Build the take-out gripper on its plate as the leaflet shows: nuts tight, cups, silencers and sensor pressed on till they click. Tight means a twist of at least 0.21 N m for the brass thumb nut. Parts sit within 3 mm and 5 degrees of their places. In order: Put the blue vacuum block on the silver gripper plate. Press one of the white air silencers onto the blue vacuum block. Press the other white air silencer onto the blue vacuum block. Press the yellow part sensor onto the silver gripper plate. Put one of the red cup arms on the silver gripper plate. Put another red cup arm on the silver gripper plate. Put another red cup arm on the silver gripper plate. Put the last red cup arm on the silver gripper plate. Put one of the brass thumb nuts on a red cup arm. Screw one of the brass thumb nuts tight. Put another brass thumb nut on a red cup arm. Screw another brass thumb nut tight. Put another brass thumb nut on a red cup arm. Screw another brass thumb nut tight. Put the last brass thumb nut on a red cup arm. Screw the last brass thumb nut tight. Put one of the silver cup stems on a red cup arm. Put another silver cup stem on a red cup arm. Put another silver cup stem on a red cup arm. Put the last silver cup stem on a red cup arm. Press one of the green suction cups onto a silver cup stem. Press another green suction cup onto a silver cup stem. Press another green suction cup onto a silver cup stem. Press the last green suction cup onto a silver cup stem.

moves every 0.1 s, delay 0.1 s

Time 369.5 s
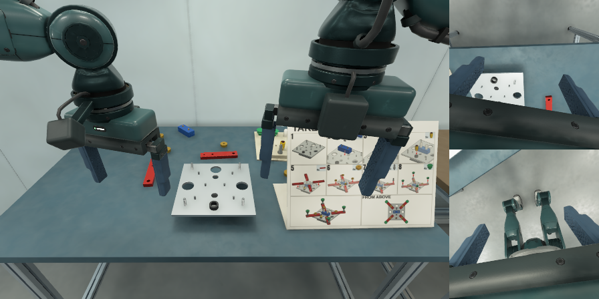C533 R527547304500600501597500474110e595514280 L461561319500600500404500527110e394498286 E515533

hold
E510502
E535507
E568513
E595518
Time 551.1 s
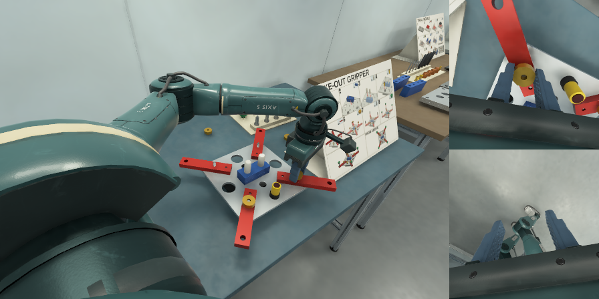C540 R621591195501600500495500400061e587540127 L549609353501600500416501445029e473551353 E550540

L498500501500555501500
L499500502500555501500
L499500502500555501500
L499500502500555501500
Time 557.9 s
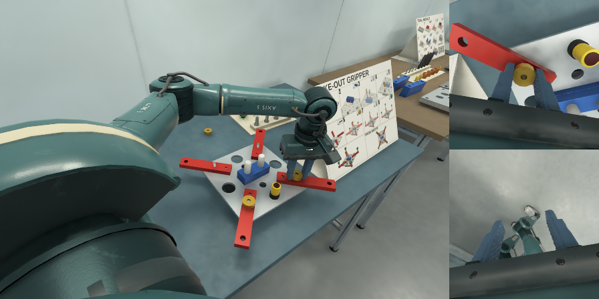C540 R621591195501600500495500400061e587540127 L548610353500600499401500517029e473551353 E550540

L499501501500554500500
L499501501500554500500
L499500501500553500500
L499500501500536500500
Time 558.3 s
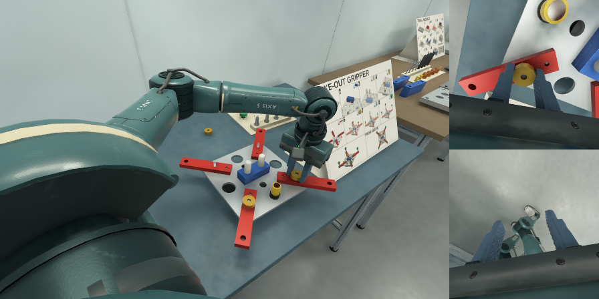C540 R621591195501600500495500400061e587540127 L548610354500600499445500584029e473549354 E550540

L500500501500514500500
hold
L500500500500500500500
L500500500500500500515
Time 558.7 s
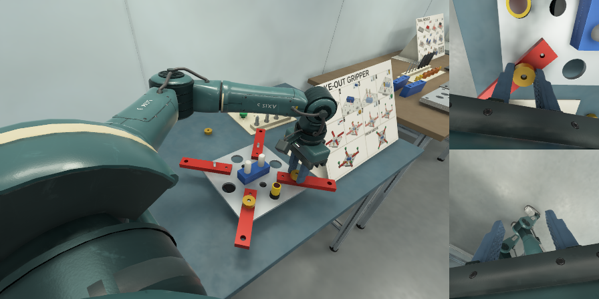C540 R621591195501600500495500400061e587540127 L548610354500600499465500594029e473549354 E550540

L500500500500500500512
hold
L500500500
L500500500500498500500
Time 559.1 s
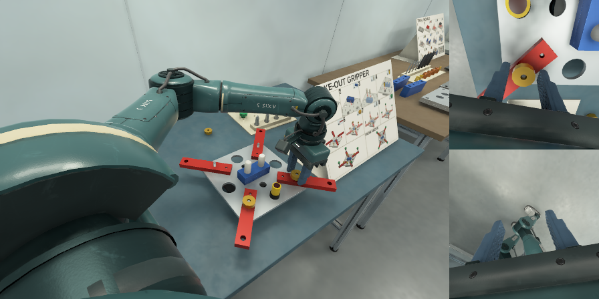C540 R621591195501600500495500400061e587540127 L548610354500600500465500594041e473549353 E550540

L500500500500480500500
L500500500500457500500
L500500500500445500500
L500500501500443500500
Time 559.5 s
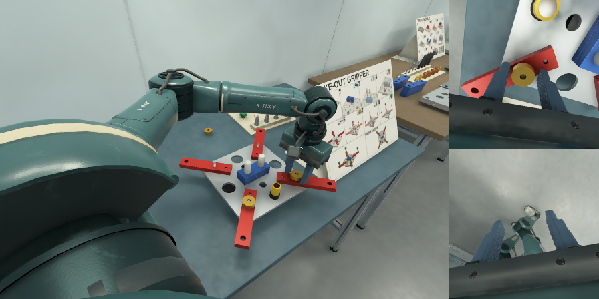C540 R621591195501600500495500400061e587540127 L548610354500600499422500562041e473550353 E550540

L500500500501442500500
L501500500501442500500
L501500500500442500500
L500500500500441500500e500499500
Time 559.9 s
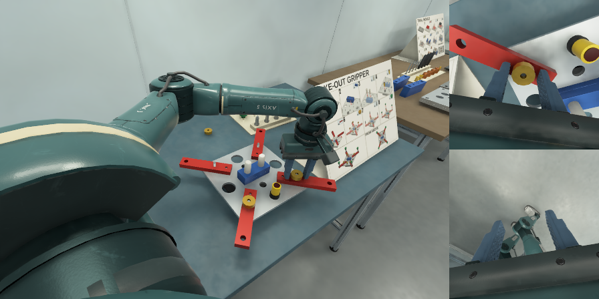C540 R621591195501600500495500400061e587540127 L548610354500600500402500478041e473551353 E550540

L499500500500442500500
L500500500500442500500
L500500500500443500500
L500500500501442500500
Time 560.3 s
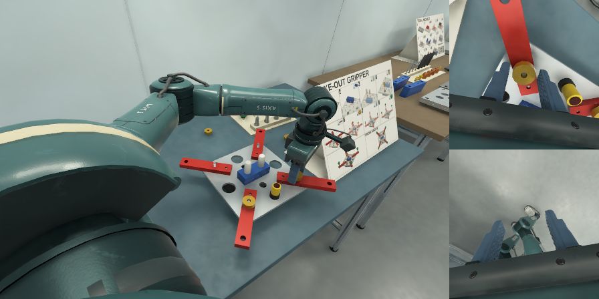C540 R621591195501600500495500400061e587540127 L548610354500600500455500411041e473552353 E550540

L500500500501441500500
L500499500500441500500
L500500500500442500500
L500500500500442500500
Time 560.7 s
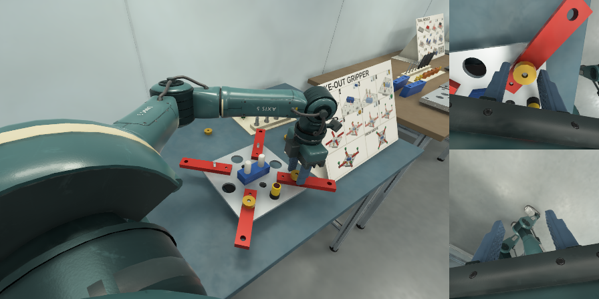C540 R621591195501600500495500400061e587540127 L549610354499600500542500409041e473554353 E550540

L501500500500443500500
L500500500501442500500
L500500500501442500500e500500500
L500500500500442500500
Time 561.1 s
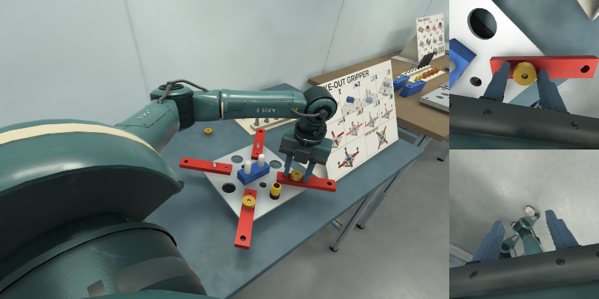C540 R621591195501600500495500400061e587540127 L549610355499600500597501475041e473555352 E550540

L500499500500442500500
L499500500500442500500
L500499500500442500500
L500500500500444500460
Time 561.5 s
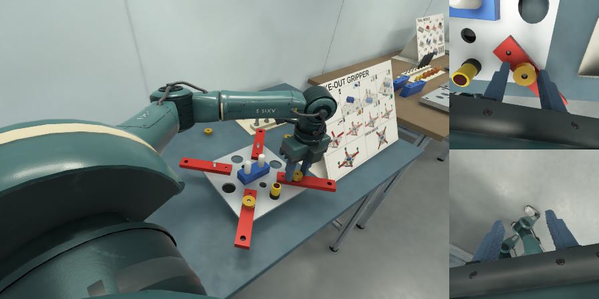C540 R621591195501600500495500400061e587540127 L548609355499600500580501560041e473557352 E550540

L500500500500462500500
L500500500500485500500
hold
L500500500500502500500
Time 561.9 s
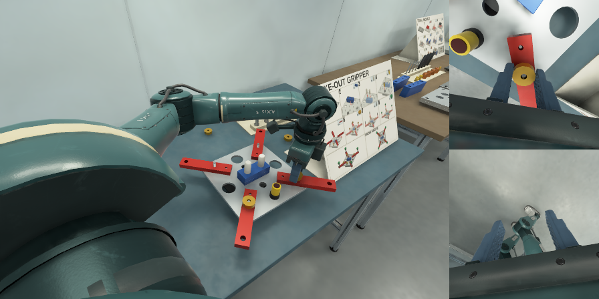C540 R621591195501600500495500400061e587540127 L548610355500600500555500583030e473558352 E550540

L500500500500520500500
L500500499500543500500
L500500499500555500500
L500500499500557500500
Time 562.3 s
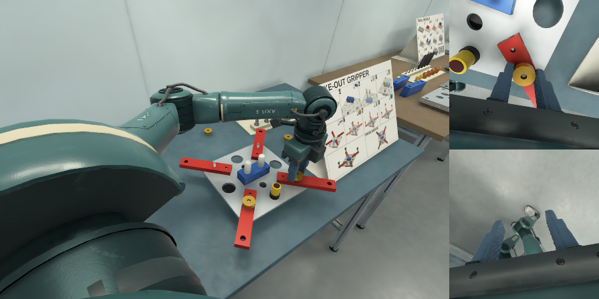C540 R621591195501600500495500400061e587540127 L548610355500600500590500543030e473557352 E550540

L500500499500558500500
L499500499500557500500
L499500499500557500500e499492502
L499500499500558501500
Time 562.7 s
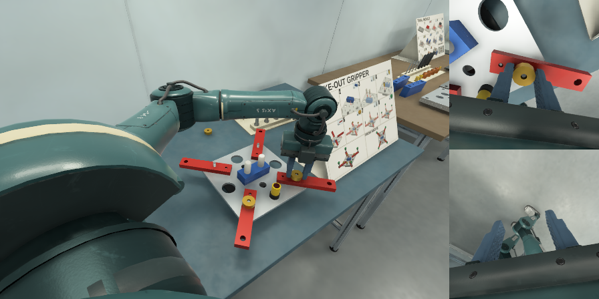C540 R621591195501600500495500400061e587540127 L549609355500600501591500458030e473554353 E550540

L498500499500558501500
L498500499500558501500
L498500499500557501500
L497500499500557501500
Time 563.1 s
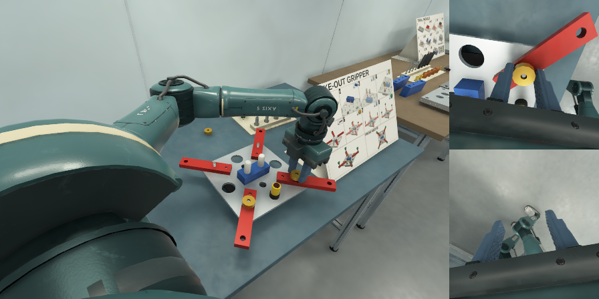C540 R621591195501600500495500400061e587540127 L549609354500600501526500404030e473553353 E550540

L497500500500558501500
L497500500500558501500
L497500501500557501500
L497500501500556501500
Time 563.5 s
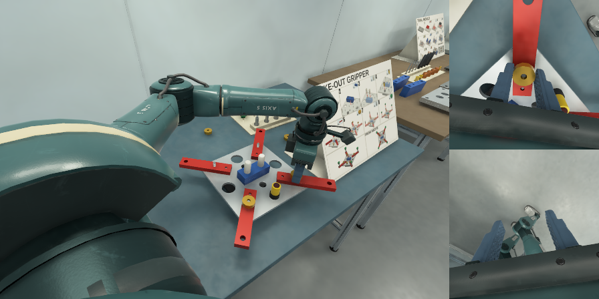C540 R621591195501600500495500400061e587540127 L549609353501600500442500419030e473552353 E550540

L497500502500545501500
L497500502500531501500
L497500502500520501500
L500500500500494500500
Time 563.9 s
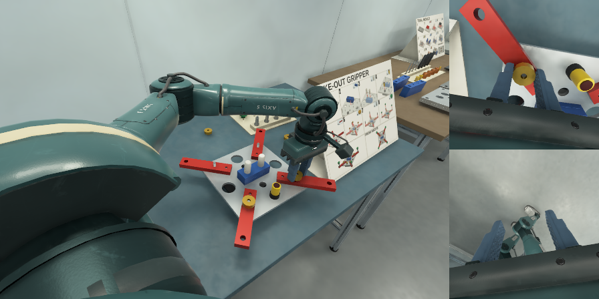C540 R621591195501600500495500400061e587540127 L548609354500600500410500457031e473552353 E550540

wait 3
L500500500500500500500
hold
L500500500500503500500
L500500500500504500500
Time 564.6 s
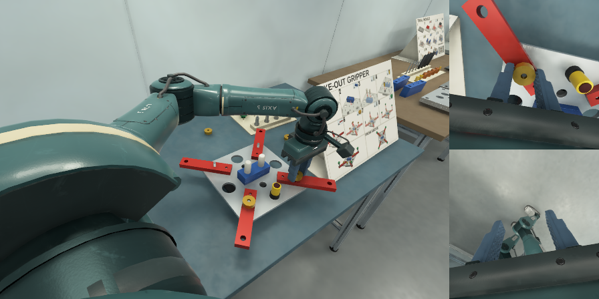C540 R621591195501600500495500400061e587540127 L549609353500600500415500448030e473552353 E550540

hold
hold
L500500500500503500514
L500499500
L500492500
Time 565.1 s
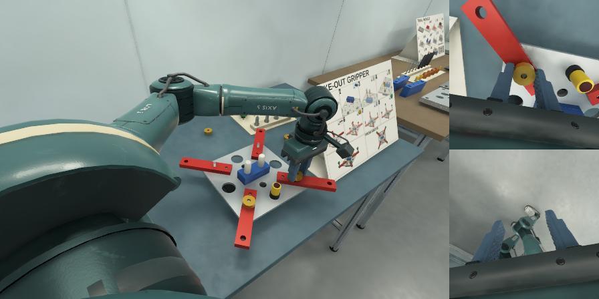C540 R621591195501600500495500400061e587540127 L549609353500600500414500450036e473552353 E550540

L500485501
L496485508
L491488518
L485492532
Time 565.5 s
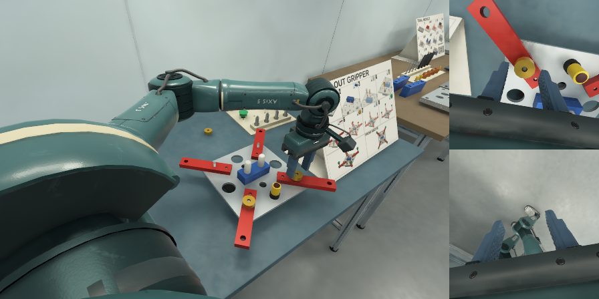C540 R621591195501600500495500400061e587540127 L547604356500600500413500451044e472549354 E550540

L479495543
L476497550
L475497553
L477499549
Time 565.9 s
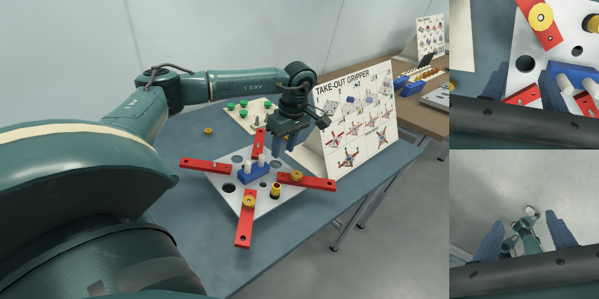C540 R621591195501600500495500400061e587540127 L538602376500600499413500451044e466548354 E550540

L479501543
L484501532
L490500521
L496499510
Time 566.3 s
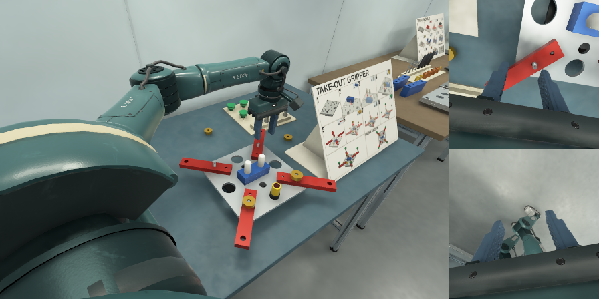C540 R621591195501600500495500400061e587540127 L530602392501600499413500451044e466547354 E550540

hold
L500500500
hold
hold
B503498503
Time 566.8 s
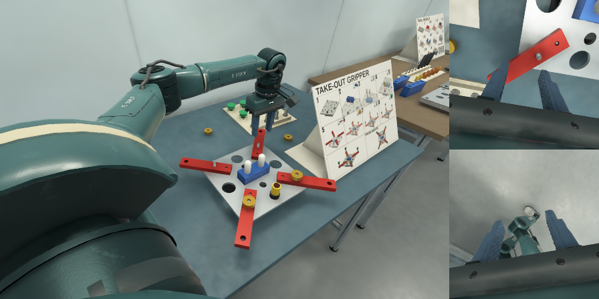C540 R621591195501600500495500400061e587540127 L529602394500600500413500451044e466547354 E550540

B508495509
B514491516
B520487521
B526483527
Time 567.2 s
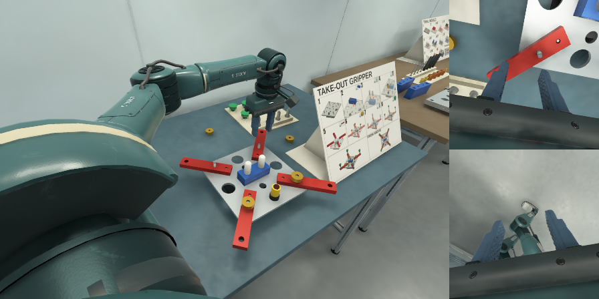C540 R621591195501600500495500400061e590540128 L529602394501600500413500451044e466547354 E550540

B531480533
B536478539
B541475543
B545473547
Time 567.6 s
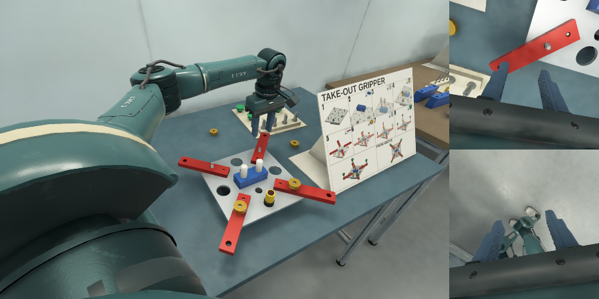C540 R621591195501600500495500400061e592540129 L529602394501600500413500451044e466547354 E550540

B549471551
B551469554
B554468557
B556467559
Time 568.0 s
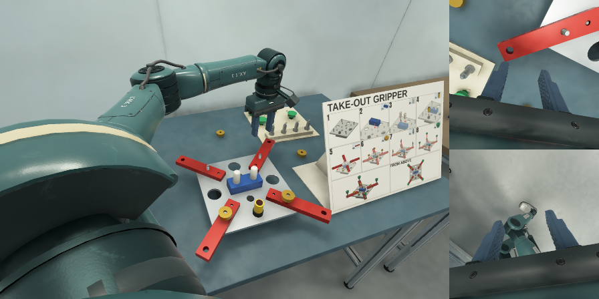C540 R621591195501600500495500400061e593540130 L529602394501600500413500451044e466547354 E550540

B557466559
B558466560
B559466562
B558466561
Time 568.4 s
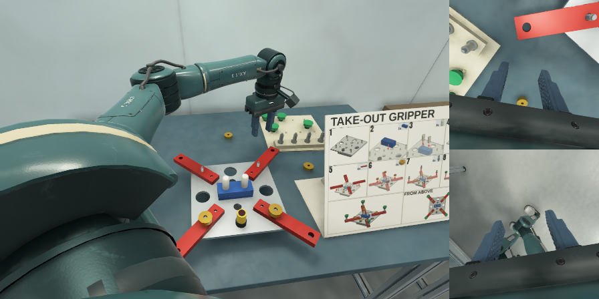C540 R621591195501600500495500400061e593540130 L529602394501600500413500451044e466547354 E550540

B556467559
B555468558
B551469554
B548471551
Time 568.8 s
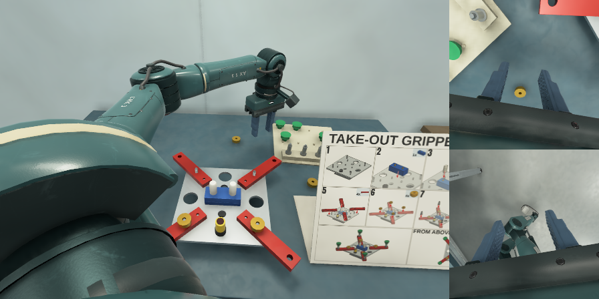C540 R621591195501600500495500400061e592540129 L529602394500600500413500451044e466547354 E550540

B545473548
B542475544
B537477539
B532480534
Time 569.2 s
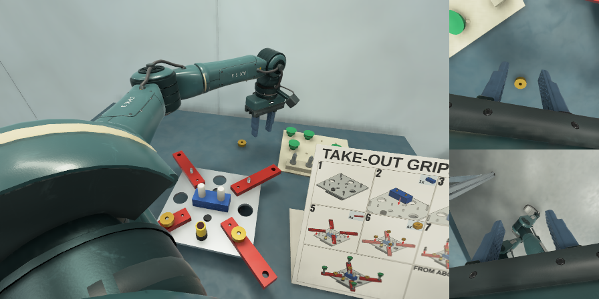C540 R621591195501600500495500400061e590540129 L529602394500600500413500451044e466547354 E550540

B527483529
B521486523
B515490517
B509494510
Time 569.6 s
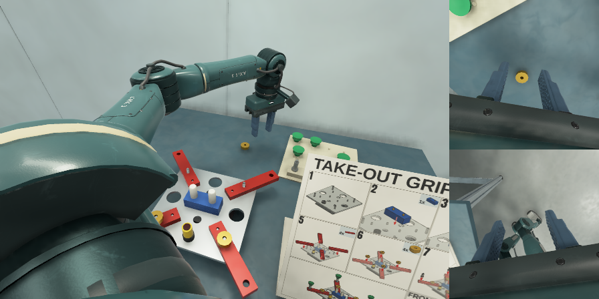C540 R621591195501600499495500400061e588540128 L529602394500600500413500451044e465547354 E550540

B504497504
hold
hold
hold
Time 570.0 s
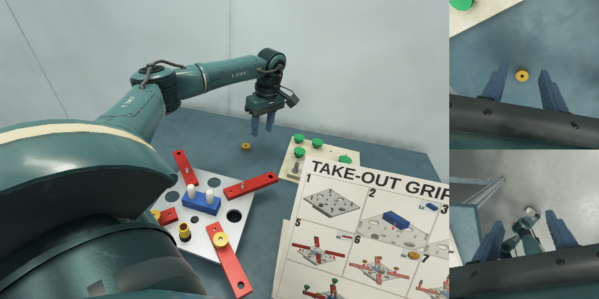C540 R621591195501600500495500400061e587540127 L529602394500600500413500451044e466547354 E550540

hold
L499502501500494500508
L498503503500487500500
L496506505500480500500
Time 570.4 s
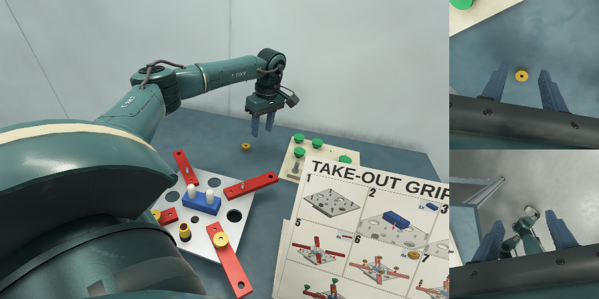C540 R621591195501600500495500400061e587540127 L529602394500600500416500445050e466547354 E550540

L495508506500472500500
L493511507500465500500
L493512508500460500500
L493513509500457500500
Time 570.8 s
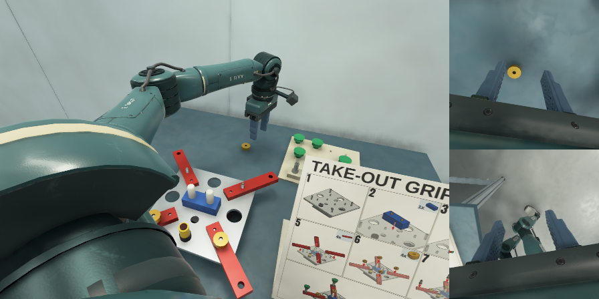C540 R621591195501600500495500400061e587540127 L527606397501600500443500418052e465548354 E550540

L493512509500457500500
L493513509500457500500
L493513509501457500500
L492512509501457501500
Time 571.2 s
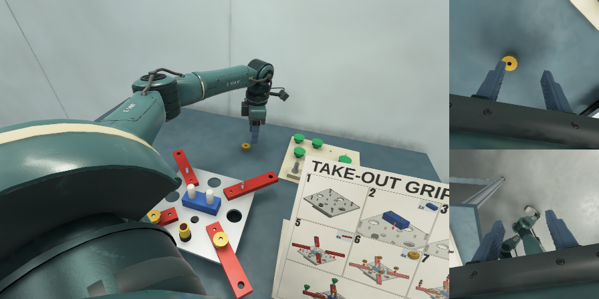C540 R621591195501600500495500400061e587540127 L524612401501600500514500401052e466552353 E550540

L492512508500458501500
L493511508500462500500
L494509507500468500500
L496507505500477500500
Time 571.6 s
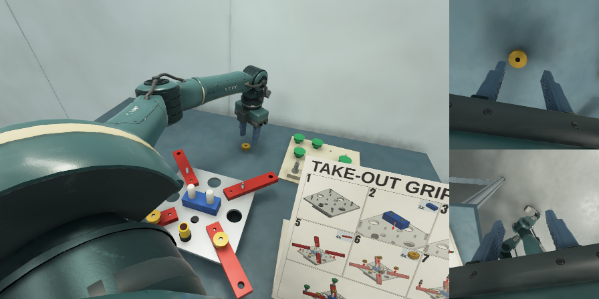C540 R621591195501600500495500400061e587540127 L520617405500600500568500426052e467554353 E550540

L498505504500484500500
L499502502501492500500
hold
hold
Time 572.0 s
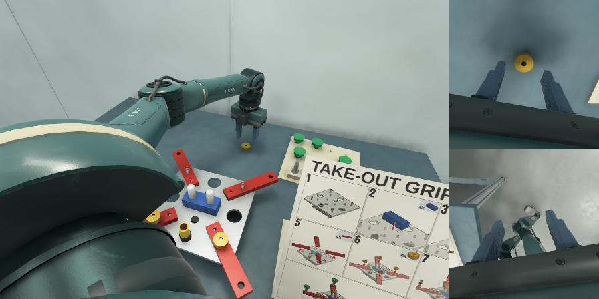C540 R621591195501600500495500400061e587540127 L519619407500600501581501442052e467554353 E550540

hold
L500505500
L500510500
L500516500
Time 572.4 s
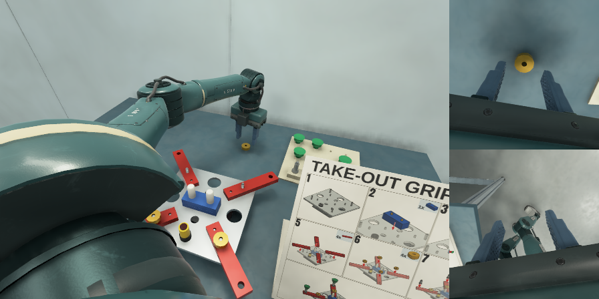C540 R621591195501600500495500400061e587540127 L519620407500600501581501442052e468555353 E550540

L499519500
L499516501
L500511501
hold
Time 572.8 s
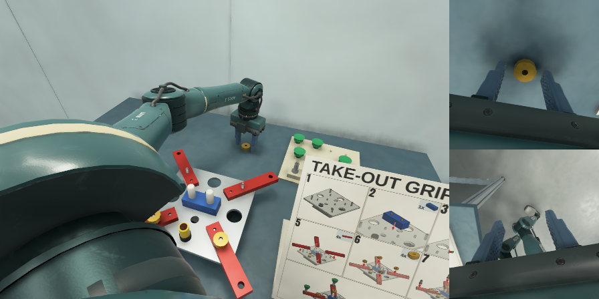C540 R621591195501600500495500400061e587540127 L519627407500600501581501442052e469558352 E550540

hold
L500500500500500500460
L500500500500500500460
L500500500500500500460
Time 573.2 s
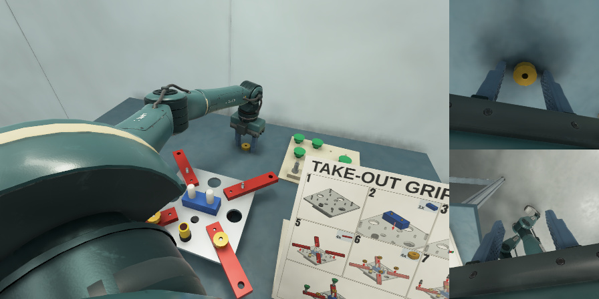C540 R621591195501600500495500400061e587540127 L519628407500600501581501441046e470558352 E550540

L500500500500500500460
L500500500500500500467
hold
hold
